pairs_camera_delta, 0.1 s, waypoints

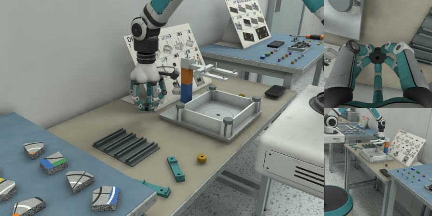R -49 -12 967, 0 90 43, -98 9 -19, 32, tips 0 -26 146, 22 -8 146, 13 19 146, -14 19 147, -23 -8 146. Base. Camera 471, 0 -91 -42

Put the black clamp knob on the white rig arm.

position x=+3 y=-36 z=-13 rotation rx=+0.0 ry=-7.5 rz=-3.5 grip=-14 thumb thumb_x=+0 thumb_y=+15 thumb_z=-7 index index_x=-22 index_y=+8 index_z=-13 middle middle_x=-13 middle_y=-20 middle_z=-13 ring ring_x=+14 ring_y=-20 ring_z=-13 little little_x=+20 little_y=+7 little_z=-11 | base forward=+0 left=+0 turn_left=+0.0
